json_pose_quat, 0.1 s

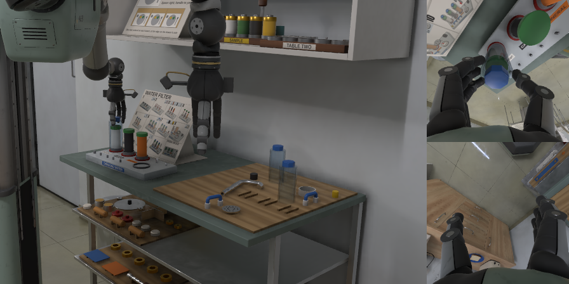R 467 -300 363, 0 0 -100, 0 100 0, 126, tips 0 -75 145, 23 74 147, 0 74 147, -23 74 147. L 9 814 167, -1 -1 -100, -6 -100 1, 55, tips 0 35 145, 23 -31 146, 0 -38 147, -23 -31 146. Base. Camera 535 -1371 614, -4 97 -23, 100 5 2
{"right": {"position": [0.467, -0.300, 0.363], "rotation": [0.001, 0.000, -1.000, 0.001], "gripper": 0.126, "thumb": [0.000, -0.075, 0.145], "index": [0.023, 0.074, 0.147], "middle": [0.000, 0.074, 0.147], "ring": [-0.023, 0.074, 0.147]}, "left": {"position": [0.009, 0.814, 0.167], "rotation": [0.006, 1.000, -0.030, -0.005], "gripper": 0.055, "thumb": [0.000, 0.035, 0.145], "index": [0.023, -0.031, 0.146], "middle": [0.000, -0.038, 0.147], "ring": [-0.023, -0.031, 0.146]}, "base": [0.000, 0.000, 0.000]}

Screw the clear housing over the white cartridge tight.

{"left": {"position": [0.008, 0.815, 0.167], "rotation": [0.007, 0.964, -0.265, -0.005], "gripper": 0.040, "thumb": [0.000, 0.029, 0.144], "index": [0.023, -0.032, 0.146], "middle": [0.000, -0.032, 0.146], "ring": [-0.023, -0.032, 0.146]}}
